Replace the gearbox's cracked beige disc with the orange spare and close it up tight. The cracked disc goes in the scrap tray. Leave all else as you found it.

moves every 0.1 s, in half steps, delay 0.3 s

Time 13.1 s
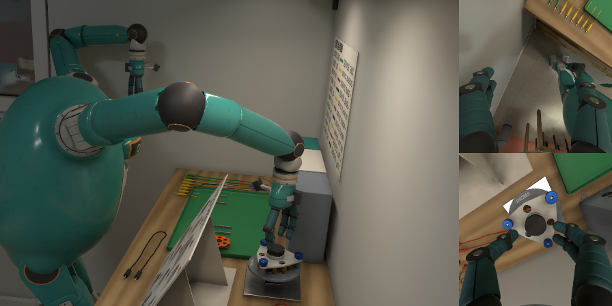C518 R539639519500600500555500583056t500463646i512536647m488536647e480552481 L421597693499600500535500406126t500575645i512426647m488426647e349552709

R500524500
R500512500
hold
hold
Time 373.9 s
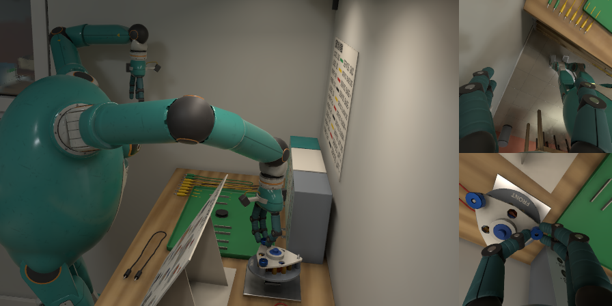C518 R532648532500600500457500590012t500485645i512514646m488514646e485559483 L422598693499600500534500406126t500575645i512426647m488426647e350550709

R500500502500496500500t500507498i500495499m500494498
R500500502500484500500t500503499i500498499m500498499e501494504
R502500501500444500500t500499500i500501500m500501500
R503500503500404500500t500498500i500502500m500503500
R503502503500386500500t500497500i500503500m500504500
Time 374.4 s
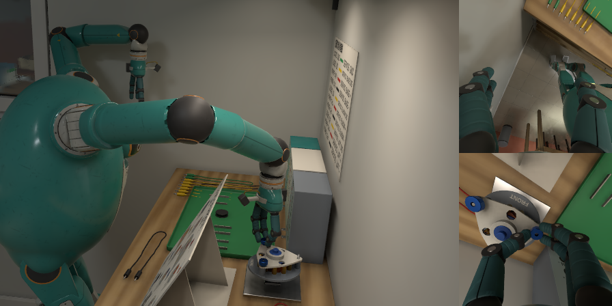C518 R532648532500600500456500590012t500485645i512514646m488514646e484558483 L422598693499600500534500406126t500575645i512426647m488426647e350550709

R500502502500382500500t500497499i500503499m500504500e502502501
R500500502500382498500
R499498502500382498500i500501500m500502500
R498498500498382500500t500499500
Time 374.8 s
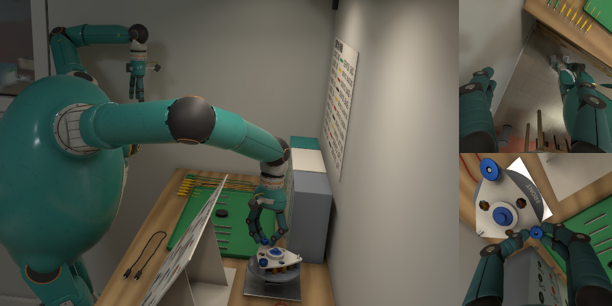C518 R533648533500600500408500540018t500482646i512517646m488517646e485559483 L422598693499600500534500406126t500575645i512426647m488426647e350550709

R498500500498382500500
R499502502500384500500e500500500
R498500500500384500500i500501500m500501500
R498498500500382500500
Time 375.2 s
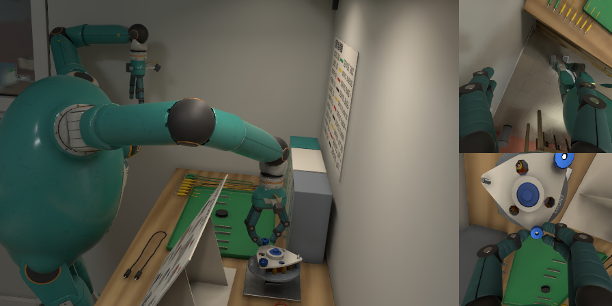C518 R533647533500600500411500454022t500480645i512519646m488519646e485561482 L422597693499600500534500406126t500575645i512426647m488426647e350550709

R498502499500382500500
R498502500500382500500
R498500499498382500500e500500500
R498500499498382500500
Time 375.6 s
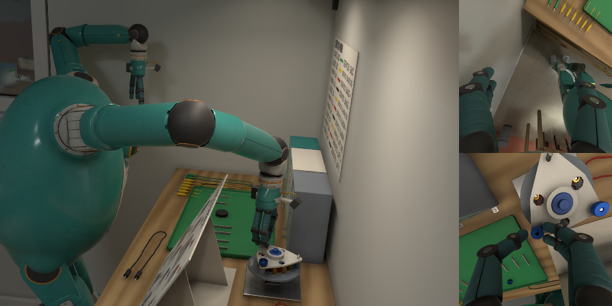C518 R532647533500600500479500402023t500480645i512519646m488520646e485561481 L422598693499600500534500406126t500575645i512426647m488426647e350550709

R498498500500382500500
R497500497500382500500
R499500496500382500500e497500497
R501500498500382500500
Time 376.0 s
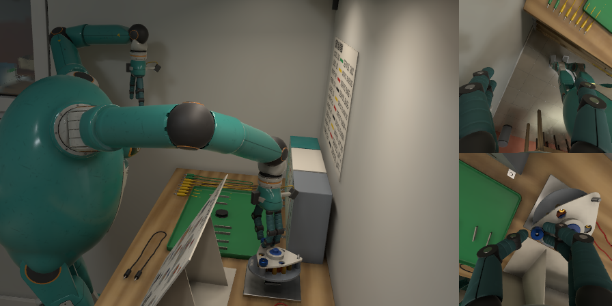C518 R532648533500600500562499422023t500480645i512520646m488520646e484562481 L422598693499600500534500406126t500575645i512426647m488426647e350550709

R502500500500384500500
R501502498498384500500
R501500498498390500500e503500503
R501500498500430500500
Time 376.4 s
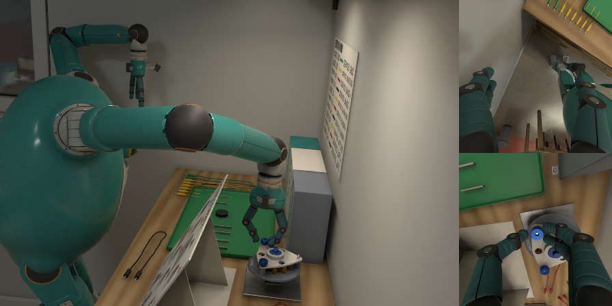C518 R532647533501600500600499499023t500480645i512520646m488520646e484563480 L422598693499600500534500406126t500575645i512426647m488426647e350550709

R500500500
hold
hold
hold
